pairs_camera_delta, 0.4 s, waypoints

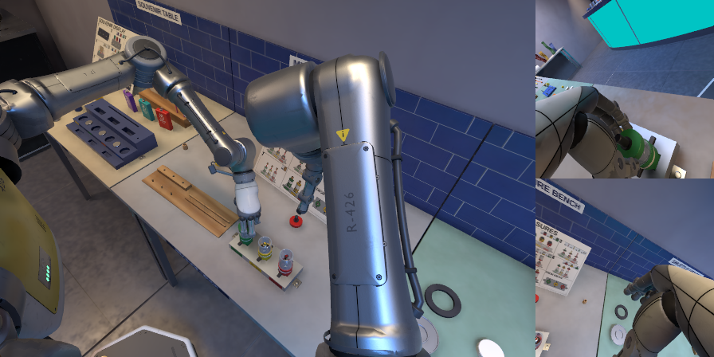R 105 20 528, -1 70 72, 87 -35 35, 104, tips 9 -10 133, 25 112 135, 7 113 135, -11 113 131. L -67 145 959, 0 70 71, -25 -69 68, 36, tips 14 -24 134, 25 -76 135, 7 -75 135, -11 -47 60. Base. Camera 892, 1 -70 -72

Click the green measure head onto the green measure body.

R: position x=+0 y=+0 z=+0 thumb thumb_x=+0 thumb_y=+0 thumb_z=+0 | L: position x=-1 y=+2 z=+2 rotation rx=-0.1 ry=+0.0 rz=+0.0 grip=-15 thumb thumb_x=-1 thumb_y=-32 thumb_z=-10 index index_x=-2 index_y=+17 index_z=-5 middle middle_x=+0 middle_y=+14 middle_z=-5 ring ring_x=+0 ring_y=+0 ring_z=+0 | base forward=+0 left=+0 turn_left=+0.0
